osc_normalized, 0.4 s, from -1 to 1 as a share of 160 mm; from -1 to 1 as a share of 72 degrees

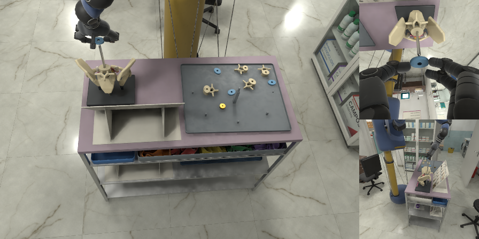R 175 -822 1271, -38 24 -89, -67 -73 9, 35, tips 0 -30 159, 15 29 161, -15 25 159. Base. Camera 1012 -1221 2159, -34 38 -86, 67 74 6

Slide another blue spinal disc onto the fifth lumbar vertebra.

[0.016, 0.000, -0.085, -0.002, -0.006, 0.000, 0.74, 0.000, 0.000, 0.000, 0.000, 0.000, 0.000, 0.000, 0.000, 0.000, 0.000, 0.000, 0.000]
